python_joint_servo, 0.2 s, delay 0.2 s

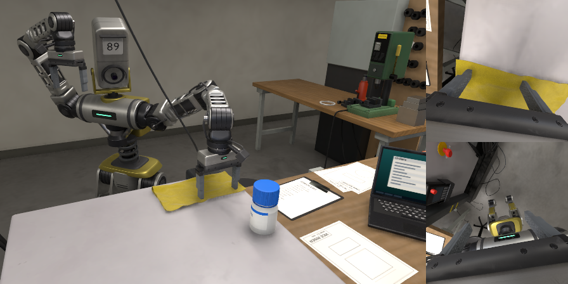R joints 156 9 -102 76 -26 105 -111, 279 6 229, 0 0 -100, 0 -100 0, 110. L joints -28 123 9 56 -54 89 26, 403 597 14, 0 0 -100, 76 -65 0, 101. Torso joints 443. Camera 1149 833 473, -88 -30 -37, -33 94 2
right.servo_j([2.725, 0.148, -1.789, 1.335, -0.453, 1.828, -1.933])
right.gripper.move(0.110)
left.servo_j([-0.480, 2.150, 0.160, 0.983, -0.940, 1.557, 0.458])
left.gripper.move(0.101)
torso.move(0.443)

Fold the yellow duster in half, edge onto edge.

right.servo_j([2.728, 0.147, -1.787, 1.332, -0.452, 1.830, -1.931])
left.servo_j([-0.333, 2.108, 0.123, 1.035, -1.011, 1.621, 0.465])
left.gripper.move(0.082)
